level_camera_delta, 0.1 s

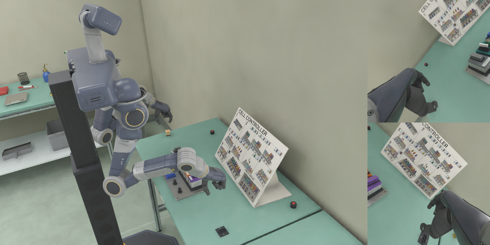R 43 843 939, 0 100 0, 89 0 46, 26, tips 15 19 124, 15 75 126, 6 43 74, -10 40 66, -21 39 60. L -188 827 1514, -1 100 9, -99 0 -14, 27, tips 15 -18 124, 15 -76 125, 6 -44 74, -10 -40 66, -21 -39 59. Base. Camera 986, -5 49 87, 100 9 0

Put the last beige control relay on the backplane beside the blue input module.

R500500500t500500500i500500500m500500500r500500500l500500500 L498520548496505499501t500500500i500500500m500500500r500500500l500500500 B500500500
